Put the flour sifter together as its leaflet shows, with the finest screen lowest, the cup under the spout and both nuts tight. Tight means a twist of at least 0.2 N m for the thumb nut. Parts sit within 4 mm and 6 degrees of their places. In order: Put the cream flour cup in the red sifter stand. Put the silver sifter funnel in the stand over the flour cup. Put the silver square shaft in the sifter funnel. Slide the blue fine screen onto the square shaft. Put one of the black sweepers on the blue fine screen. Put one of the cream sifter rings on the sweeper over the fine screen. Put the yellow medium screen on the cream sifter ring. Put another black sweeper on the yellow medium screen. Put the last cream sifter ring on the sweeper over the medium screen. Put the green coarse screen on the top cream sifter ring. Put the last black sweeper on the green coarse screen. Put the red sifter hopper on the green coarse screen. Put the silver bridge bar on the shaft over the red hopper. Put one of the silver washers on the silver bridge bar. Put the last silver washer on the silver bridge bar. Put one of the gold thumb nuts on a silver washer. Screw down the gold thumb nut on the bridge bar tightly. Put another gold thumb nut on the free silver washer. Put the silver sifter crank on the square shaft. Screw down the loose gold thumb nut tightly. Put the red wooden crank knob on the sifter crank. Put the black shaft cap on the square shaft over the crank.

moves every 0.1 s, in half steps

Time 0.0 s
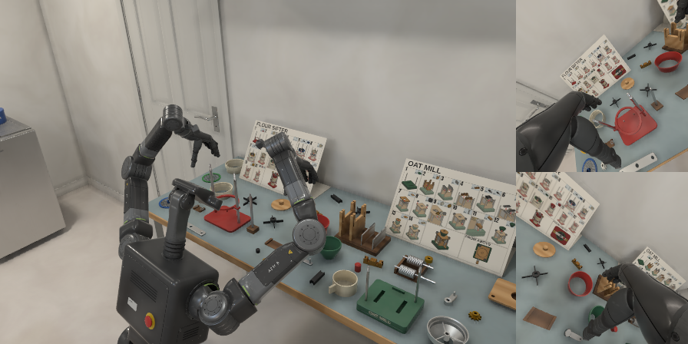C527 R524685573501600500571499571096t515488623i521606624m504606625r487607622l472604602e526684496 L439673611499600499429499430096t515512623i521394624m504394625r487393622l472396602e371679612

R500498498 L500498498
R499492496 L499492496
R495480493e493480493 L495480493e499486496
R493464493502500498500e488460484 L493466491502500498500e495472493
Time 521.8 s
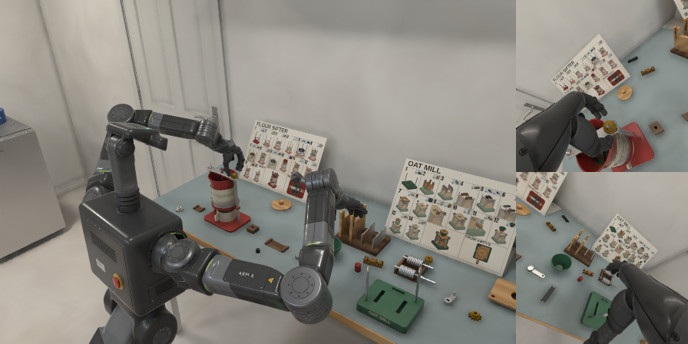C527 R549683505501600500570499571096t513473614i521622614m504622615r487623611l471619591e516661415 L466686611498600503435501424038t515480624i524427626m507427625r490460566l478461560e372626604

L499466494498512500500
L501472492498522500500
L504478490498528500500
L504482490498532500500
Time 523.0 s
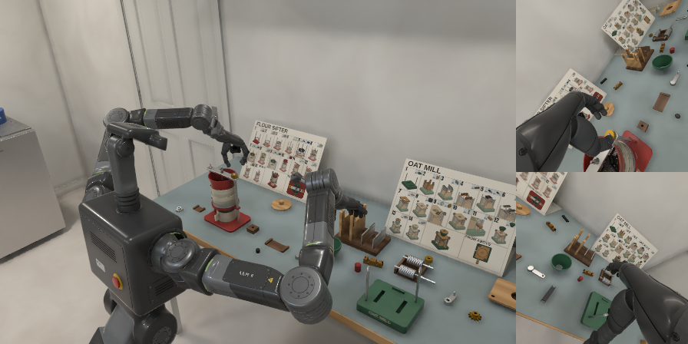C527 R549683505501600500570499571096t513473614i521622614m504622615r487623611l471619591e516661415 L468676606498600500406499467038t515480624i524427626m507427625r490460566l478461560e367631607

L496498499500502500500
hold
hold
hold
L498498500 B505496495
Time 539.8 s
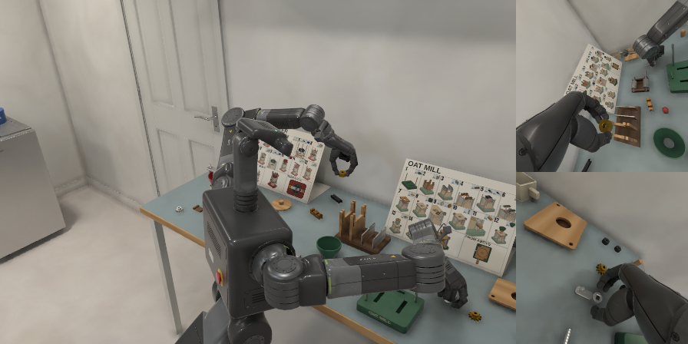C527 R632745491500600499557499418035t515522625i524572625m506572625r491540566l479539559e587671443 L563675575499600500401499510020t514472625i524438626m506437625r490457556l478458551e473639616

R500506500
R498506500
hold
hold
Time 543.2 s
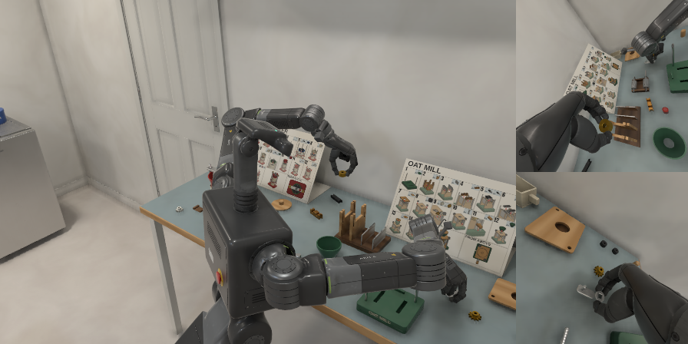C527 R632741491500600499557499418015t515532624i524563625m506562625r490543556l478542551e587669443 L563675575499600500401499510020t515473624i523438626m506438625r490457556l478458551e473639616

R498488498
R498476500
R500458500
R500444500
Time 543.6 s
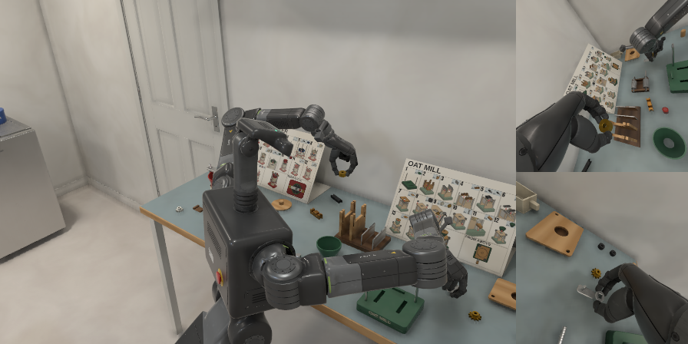C527 R632735492500600499557499418015t515532624i524563625m506562625r490543556l478542551e587667442 L563675575499600500401499510020t515473624i523438626m506438625r490457556l478458551e473639616

R500432498 Lt501487497
R500424498
R500422498500498500500
R498422498500496500500
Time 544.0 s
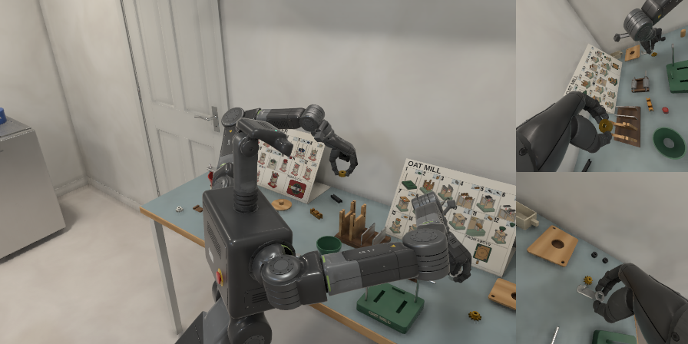C527 R632720492500600499558499419015t515532624i524563625m506562625r490543556l478542551e587659441 L563675575499600500401499510020t514473624i523438626m506438625r490457556l478458551e473639616

R491424494500490500500e490444488
R483424489500484500500 Le502500500
R480424485500480500500e487442468
R478434482500478502500e483440467 Le506512501
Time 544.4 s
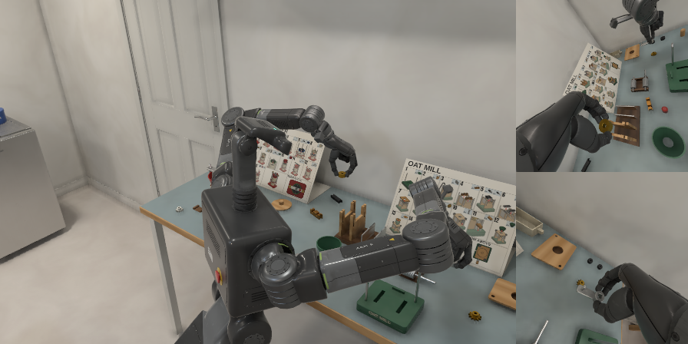C527 R629704490500600499567499426015t515532624i524563625m506562625r490543556l478542551e585649436 L563675575499600500401499510020t514473624i523438626m506438625r490457556l478458551e473639616

R480420485500476500500
R473440481500474502500
R468444483500472500500
R458464481500468500500
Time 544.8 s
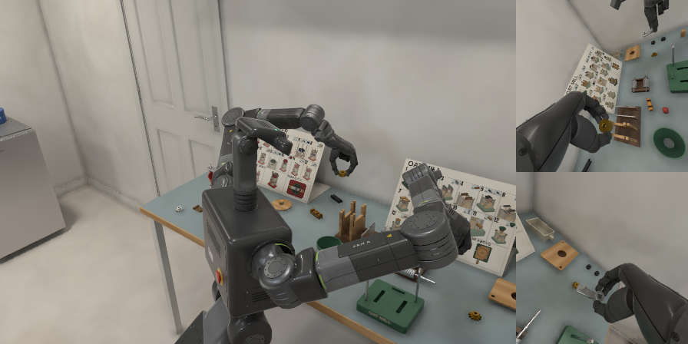C527 R624692487500600498580499441015t515532624i524563625m506562625r490543556l478542551e581639427 L563675575499600500401499510020t514473624i523438626m506438625r490457556l478458551e473640616

R454476481500466500500
R455478479500464500500
R453482478500464500500
R452484480500464502500
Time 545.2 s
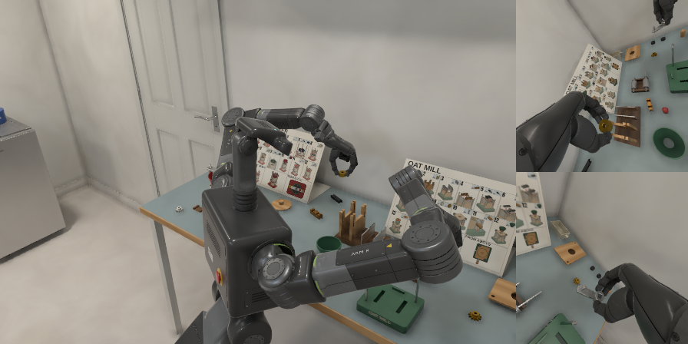C527 R614688483501600498593498463015t515532624i524563625m506562625r490543556l478542551e578637415 L563675574499600500401499510020t514473624i523438626m506438625r490457556l478458551e473640616

R452484482500464502500
R452482482500464502500
R452482480500464500500e474498445
R452482480502464500500
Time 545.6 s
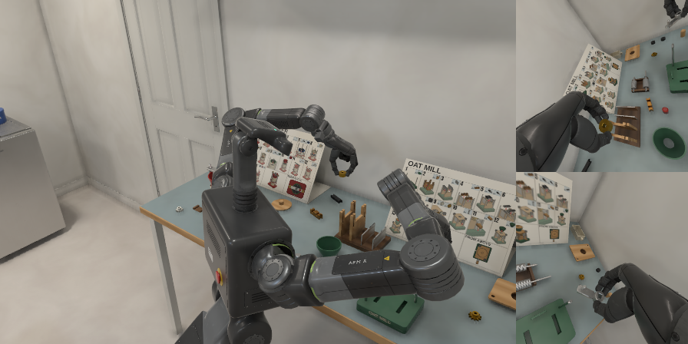C527 R605685479501600498599498489015t515532624i524563625m506562625r490543556l478542551e574637404 L564675574499600500401499510020t514473624i523438626m506438625r490457556l478458551e473640616

R452484480502464500500
R452482480500464502500
R452482480500464502500
R456484483500466500500
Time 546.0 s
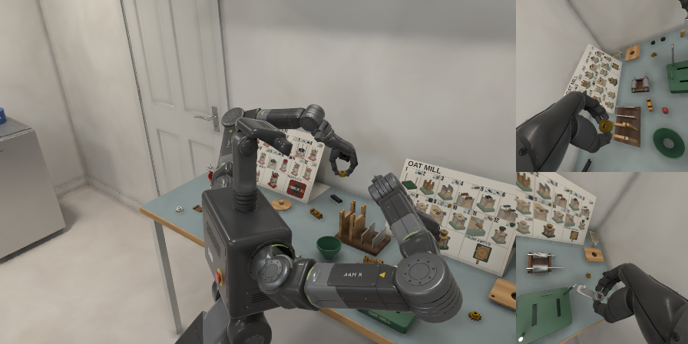C527 R595682475501600499599499515015t515532624i524563625m506562625r490543556l478542551e569639393 L563675574499600500401499510020t514473624i523438626m506438625r490457556l478458551e473640616

R462486486500472500500
R471490489500478502500
R479492493500484502500
R486494496500490500500
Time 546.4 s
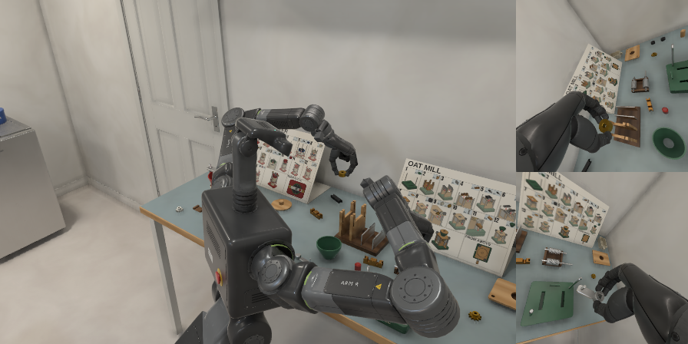C527 R589680473501600499595499530015t515532624i524563625m506562625r490543556l478542551e565641387 L563675574499600500401499510020t514473624i523438626m506438625r490457556l478458551e473640616

hold
hold
hold
hold
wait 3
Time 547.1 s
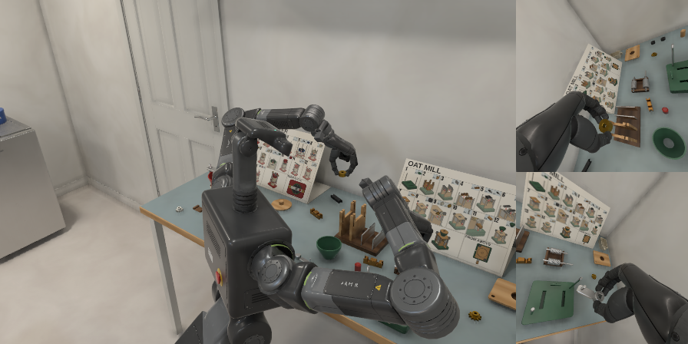C527 R589680473501600499595499530015t515532624i524563625m506562625r490543556l478542551e565641386 L563675574499600500401499510020t514473624i523438626m506438625r490457556l478458551e473640616

B499502502
B495508507
R498498502 B489516514
B482525521
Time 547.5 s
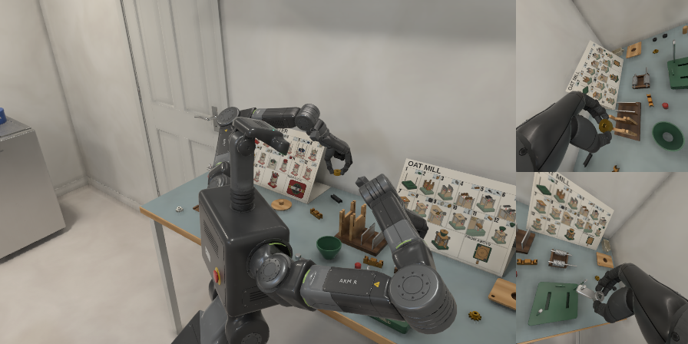C527 R586681479501600499594500533015t515532624i524563625m506562625r490543556l478542551e564641391 L557675579499600501400499507020t514473624i523438626m506438625r490457556l478458551e467640618

B476533528
B472540534
B468546539
B465549542
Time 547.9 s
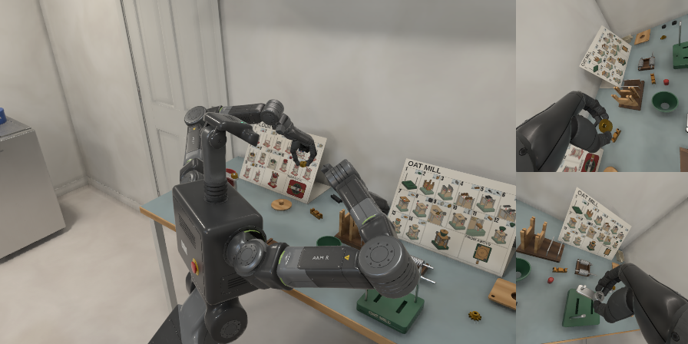C527 R566680503501600499590499543015t515532624i524563625m506562625r490543556l478542551e556641411 L527675600499600500400499497020t514473624i523438626m506438625r490457556l478458551e436640628

R500500498 B462552546
B461554547
B461554547
B461553546
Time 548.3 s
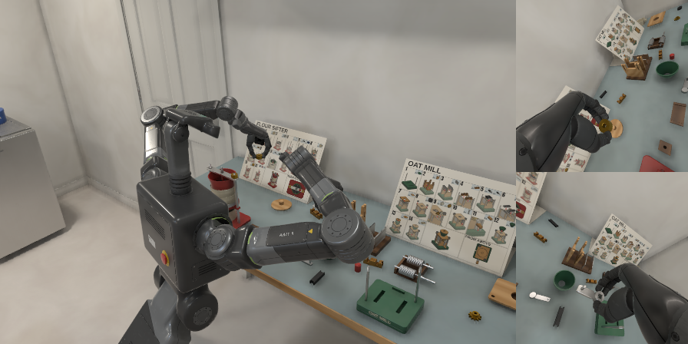C527 R538680531502600499583499555015t515532624i524563625m506562625r490543556l478542551e541641437 L485675621499600500402499482020t514473624i523438626m506438625r490457556l478458551e393640635

B463550544
B466547541
Rm500494497 B470541536
B475535530
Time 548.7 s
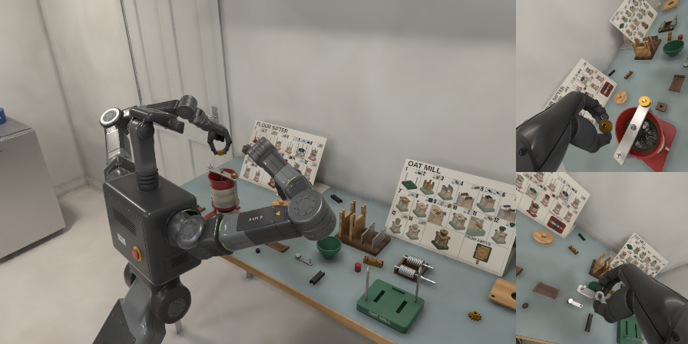C527 R511680550502600499576499565015t515532624i524563625m506562625r490543556l478542551e525641459 L448675634500600500404500471020t514473624i523438626m506438625r490457556l478458551e353640637

B481528524
B486520517
B492512510
hold
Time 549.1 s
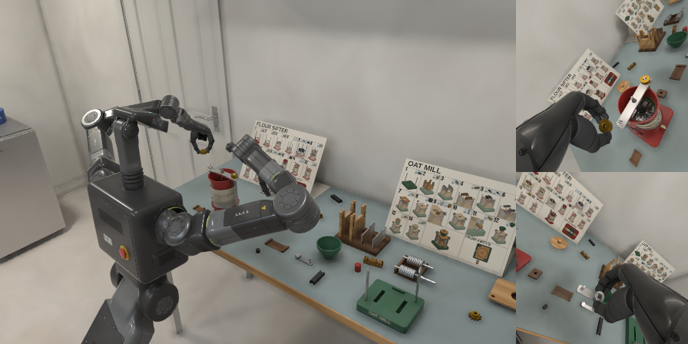C527 R501680557502600500573499568015t515532624i524563625m506562624r490543556l478542551e517642468 L434675637500600500406500466020t514473624i523438626m506438625r490457556l478458551e336639636

hold
hold
hold
L496498501
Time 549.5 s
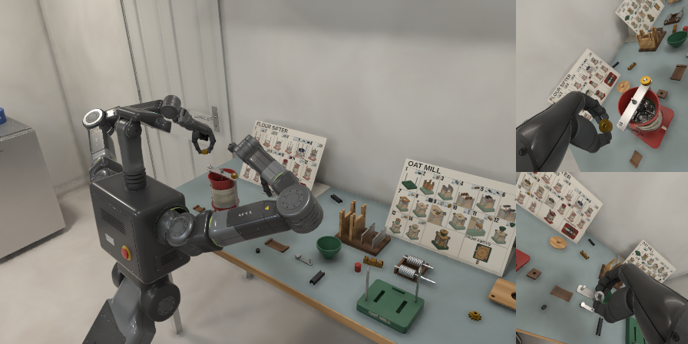C527 R502680557501600500573499568015t515532624i524563625m506562624r490543556l478542551e517641468 L436675637499600500406499467020t514473624i523438626m506438625r490457556l478458551e336640636

hold
hold
hold
L500498498500494500500
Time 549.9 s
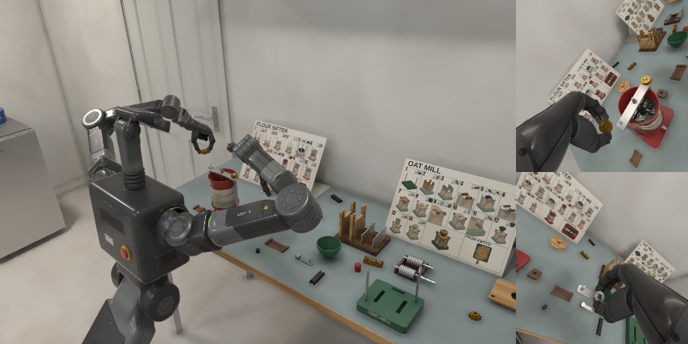C527 R502680557502600500573499568015t515532624i524563625m506562624r490543556l478542551e517641468 L435675637499600500406499466020t514473624i523438626m506438625r490457556l478458551e336640636

L500498498500488500500
L500500498500480500500
L500502498500474500500
L501502496500468500500
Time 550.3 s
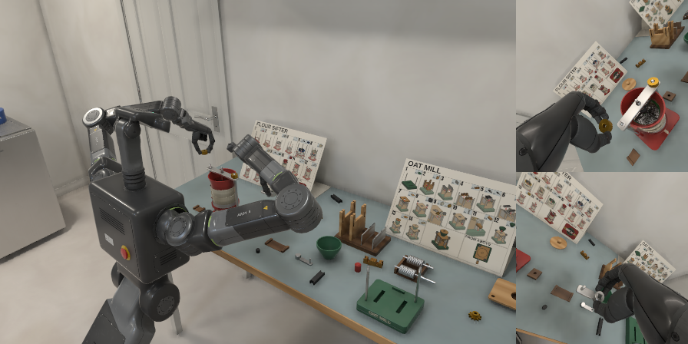C527 R502680557502600500573499568015t515532624i524563625m506562624r490543556l478542551e517641468 L435675637499600500412499452020t514473624i523438626m506438625r490457556l478458551e337638636

L503500496500462500500
L502502498502460500500
L502502498502460500500e524470492
L502502498500460500500
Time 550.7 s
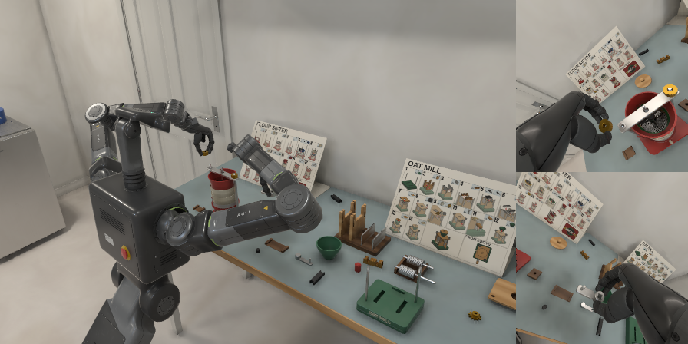C527 R502680557502600500573499568015t515532624i524563625m506562624r490543556l478542551e517641468 L436676637500600500430500429020t514473624i523438626m506438625r490457556l478458551e341634635

L501502496500462500500
L501504496500462500500
L501502496500460500500
L502500498500460500500e536468488
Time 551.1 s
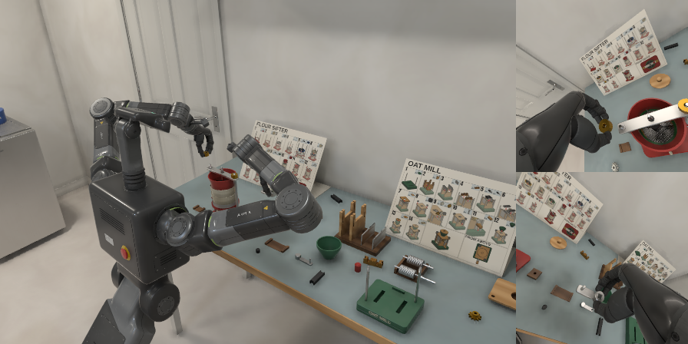C527 R502680557502600500573499568015t515532624i524563625m506562624r490543556l478542551e517641468 L437677636500600499452499412020t514473624i523438626m506438625r490457556l478458551e347628634

L502502498500460500500
L503502496500460500500
L501502496500462502500
L502502498500462502500
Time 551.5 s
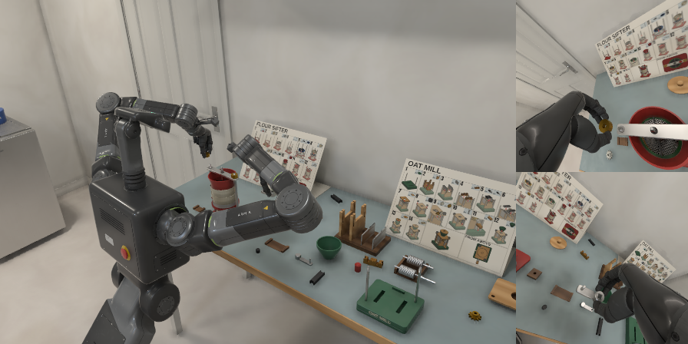C527 R502680557502600500573499568015t515532624i524563625m506562624r490543556l478542551e517641468 L437678636500600499479499402020t514473624i523438626m506438625r490457556l478458551e354623632

L502502498500460500500
L502502498500460500500t503488497e539478486
L501502496500460500500
L500502498500462500500
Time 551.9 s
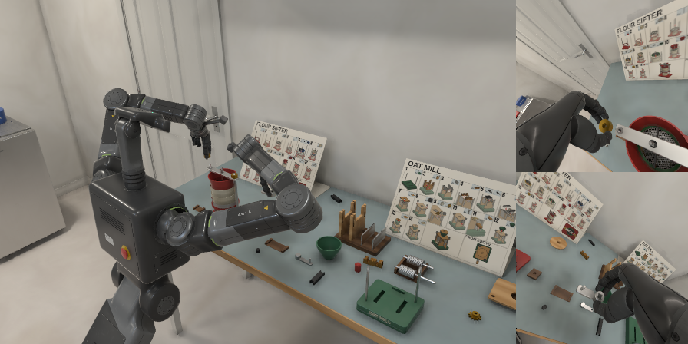C527 R502680557502600500573499568015t515532624i524563625m506562624r490543556l478542551e517641468 L438679635500600499508499400020t515473624i523438626m506438625r490457556l478458551e363619629

L500502498500462500500
L500502498500460500500
L500502498500460500500
L500502498500462502500
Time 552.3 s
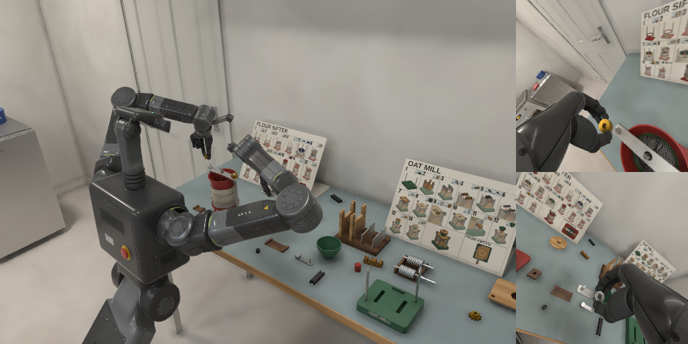C527 R502680557502600500573499568015t515532624i524563625m506562624r490543556l478542551e517641468 L439680635500600499536499407020t515473624i523438626m506438625r490457556l478458551e371617627

L500502498500462502500e535492485
L500502498500460500500
L500502498500460500500
L500502498500462500500
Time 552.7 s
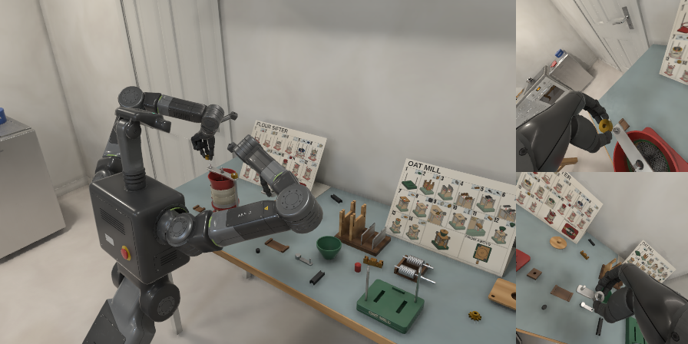C527 R502680557502600500573499568015t515532624i524563625m506562624r490543556l478542551e517642468 L439680635500600499561499421020t515473624i523438626m506438625r490457556l478458551e378616625

L500502498500462500500
L500502498500460500500e528486478
L500504498500460500500
L500502498500462500500t501487497m500504498e523492483
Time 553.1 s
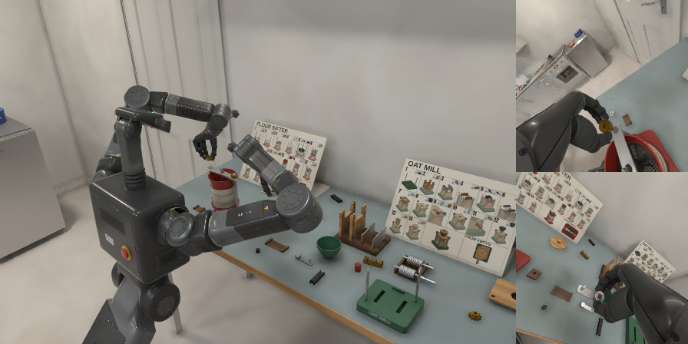C527 R502680557502600500573499568015t515532624i524563625m506562624r490543556l478542551e517641468 L440681634500600499581499441020t515473624i523438626m506438625r490457556l478458551e384615622

L498504498500466500500
L498508500500474500500
L498516500500482500500
L498516500
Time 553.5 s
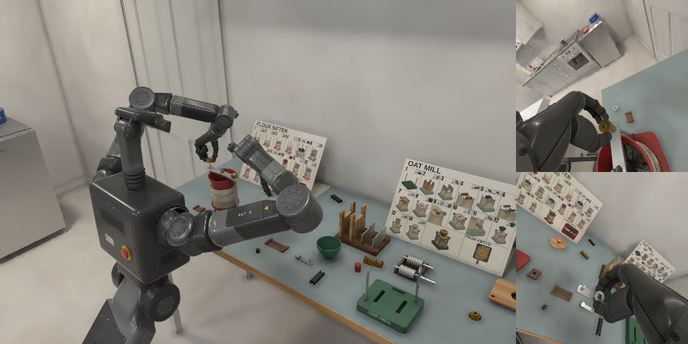C527 R502680557502600500573499568015t515532624i524563625m506562624r490543556l478542551e517641468 L440684634500600499590499456020t514473624i523438626m506438625r490457556l478458551e388616621

L496514499500496498500
L496506499
Rm499495499
hold
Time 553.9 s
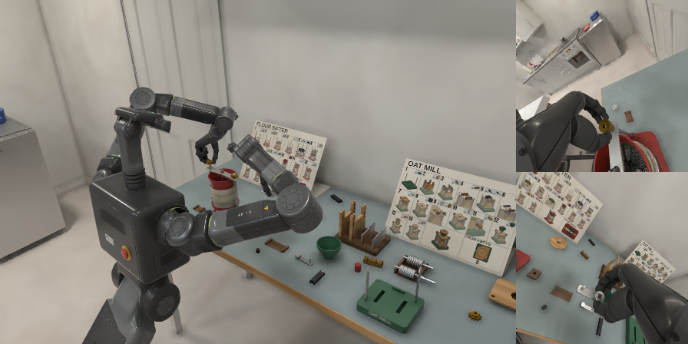C527 R502680557501600500573499568015t515532624i524563625m506562625r490543556l478542551e517641468 L440686634501600499590499457020t514473624i523438626m506438625r490457556l478458551e388617622

hold
hold
hold
L496500501
hold
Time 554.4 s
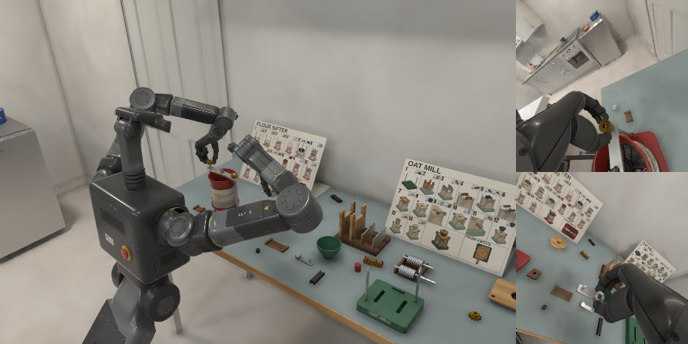C527 R502680557501600500573499568015t515532624i524563625m505562625r490543556l478542551e517641468 L440686635501600499590499457020t514473624i523438626m506438625r490457556l478458551e388617622

L494498501
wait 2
L498498500
hold
L498500498504500503500
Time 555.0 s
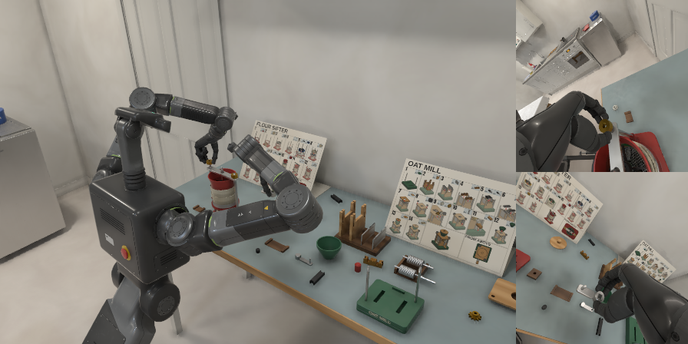C527 R502680557501600500573499568015t515532624i524563625m505562625r490543556l478542551e517641468 L440686635501600499590499457020t514473624i523438626m506438625r490457556l478458551e388617622

L498500498
L498500498
L498502500
Rt500509498m500495498
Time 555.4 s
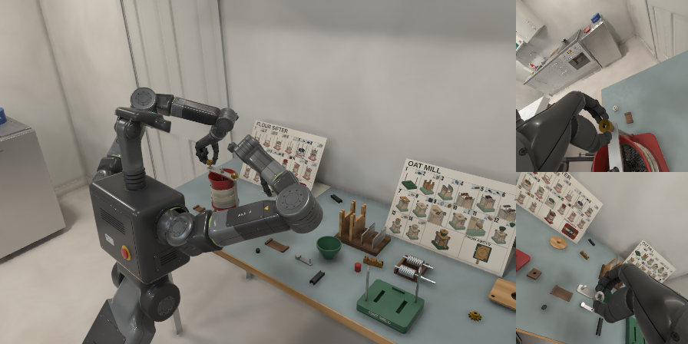C527 R502680557501600500573499568015t515532624i524563625m505562625r490543556l478542551e517641468 L440686635500600501590501457020t514473624i523438626m506438625r490457556l478458551e389617622

L496502499
L496504499
Rt500511497 L496506499
L498506502
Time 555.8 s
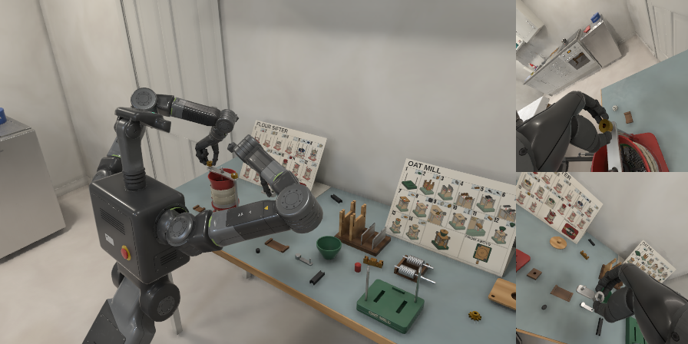C527 R502680557501600500573499568015t515532624i524562625m505561625r490543556l478542551e517641468 L440687635500600501590501457020t514473624i523438626m506438625r490457556l478458551e389617622

L498504500
L498504500
L498504500
L496504499
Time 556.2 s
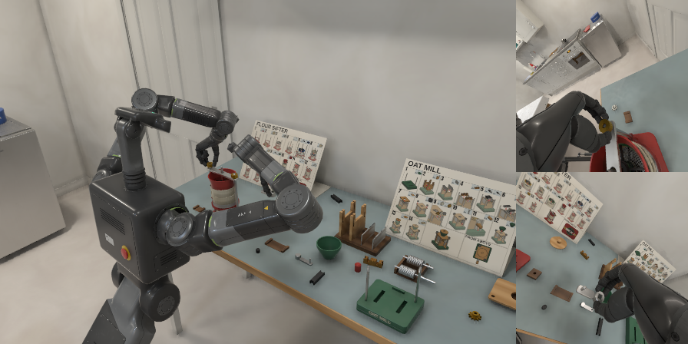C527 R502680557501600500573499568015t514532624i524562625m505562625r490543556l478542551e517641468 L440689635500600501590501457020t514473624i523438625m506438625r490457556l478458551e389618622

L496502499
hold
L498500500
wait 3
L498500500500502500500
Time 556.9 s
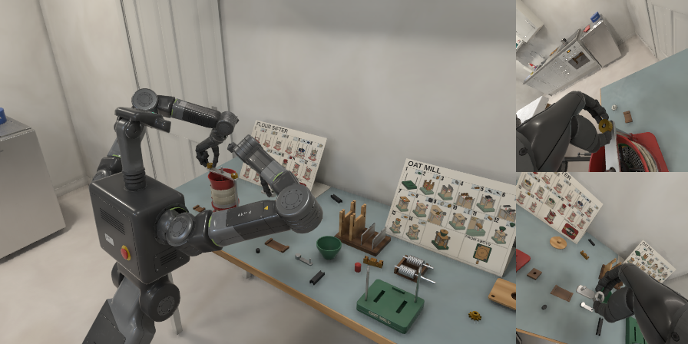C527 R502680557502600500573499568015t514532624i524562625m505562625r490543556l478542551e517641468 L440689635500600501590501457020t514473624i523438625m506437625r490457556l478458551e389618623

L498500500500510500500
L498500500500522500500
L498500500500534500500
L496502501500546500500
